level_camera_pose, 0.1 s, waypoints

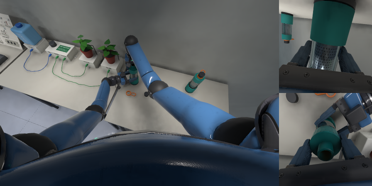R -46 663 536, 0 100 -1, -100 0 4, 68. L -48 754 536, 87 21 44, -45 1 89, 66. Base. Camera 850, 0 89 45, 100 0 0
R488666384500600499400500504068 L488688384587521544455501589066 B500500500

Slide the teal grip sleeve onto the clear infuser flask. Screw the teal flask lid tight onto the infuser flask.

R488666384500600500417501555062 L488689384587522544455500589056 B500500501
